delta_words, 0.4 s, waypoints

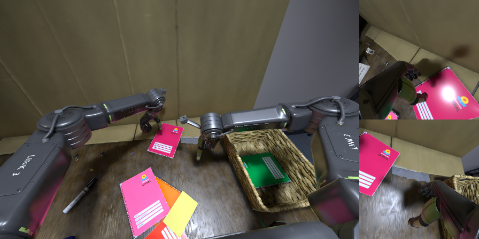R 101 524 303, -16 94 -31, 42 35 84, 80, tips 15 0 124, 21 94 126, 4 94 126, -12 95 122, -27 93 108. L -135 535 453, 29 95 -9, 91 -30 -27, 50, tips 15 -15 124, 21 -79 126, 4 -79 125, -12 -80 122, -27 -82 109. Base. Head -8 46. Camera 1355, 0 72 69, 100 0 0

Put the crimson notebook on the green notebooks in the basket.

R close 1t500500500i500500500m500500500r500499500l499502500 L down 50 away 5 tipaway 0 open 1t500499500i500500500m500500500r500501500l500501500 B500500500 E501500
